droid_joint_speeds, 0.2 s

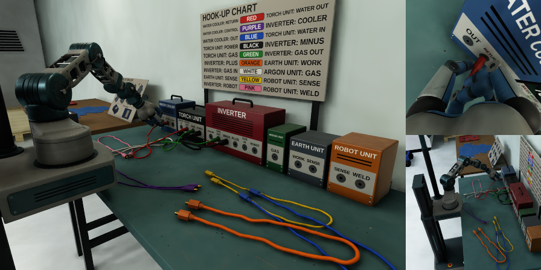R joints -87 48 59 73 27 12 117, 634 426 56, 67 -3 -74, -5 -100 0, 8, tips 0 -15 161, -12 0 128, 0 12 155, 24 0 97. Torso joints 595. Base. Camera -111 -747 391, 64 72 -28, 74 -67 -2

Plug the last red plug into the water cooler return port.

[0.04, -0.01, 0.01, -0.02, -0.02, 0.00, -0.02, 1.00, 0.000, 0.019, -0.016, 0.000, 0.000, 0.000, 0.000, 0.000, 0.000, 0.000, 0.000, 0.000, 0.000, 0.000, 0.000, 0.00]
